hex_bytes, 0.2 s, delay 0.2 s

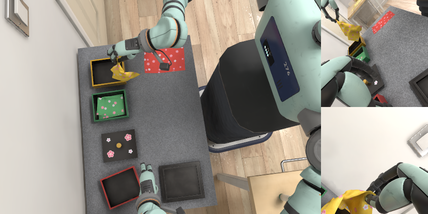R -144 715 304, -44 90 -4, -90 -44 -8, 0, tips 13 36 102, 17 47 104, 3 46 104. L -45 798 -59, 0 100 0, 27 0 -96, 52, tips 12 -7 104, 18 -72 105, 3 -72 105. Base. Camera 918, -2 98 21, 100 2 0

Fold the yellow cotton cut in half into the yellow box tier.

8A47557AF7D38007FCFFF800800800800800800800800800800800800800800800599800800800800800800800800800800800800
